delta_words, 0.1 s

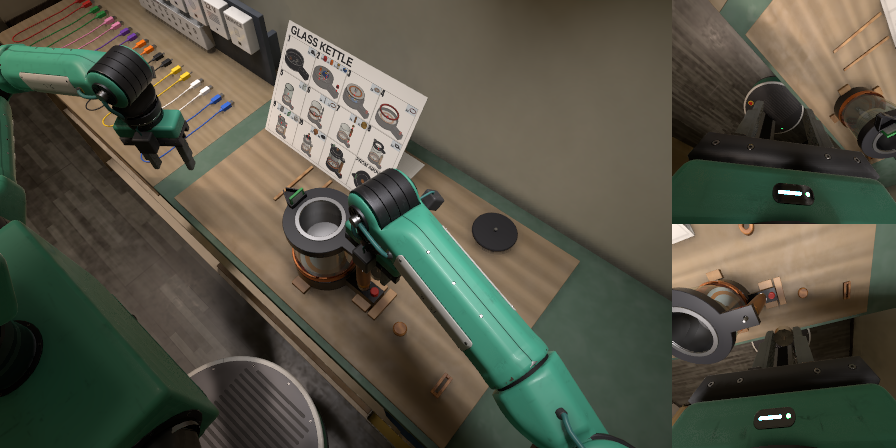R 34 672 304, 0 100 -1, 67 0 -74, 26. L -358 643 534, 1 100 0, 100 -1 -9, 59. Base. Camera 916, -5 86 51, 100 6 0

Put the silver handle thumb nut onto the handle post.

R left 10 up 8 away 25 tipaway 0 close 6 L right 0 B500500500
